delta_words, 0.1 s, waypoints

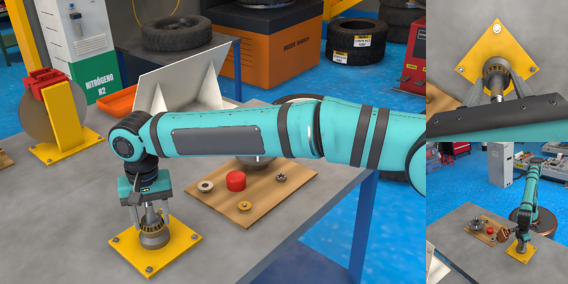R -183 622 704, 0 100 0, -98 0 -21, 55. Camera 689, -4 51 86, 100 7 0

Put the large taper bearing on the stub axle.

R right 0 tipaway 0 open 17
